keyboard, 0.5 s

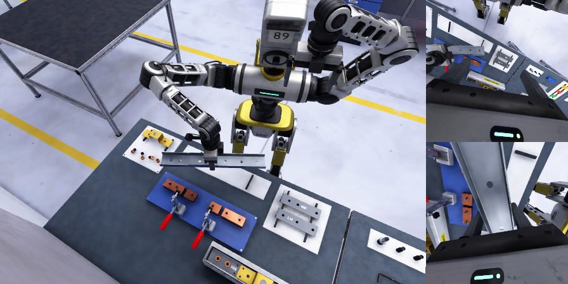R -45 861 504, 0 100 0, 5 0 100, 58. L 250 514 550, 0 100 0, 97 0 -25, 110. Base. Camera 1067, -4 82 57, 100 5 0

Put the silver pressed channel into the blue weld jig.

R> a5 f21 s9 e19 x10
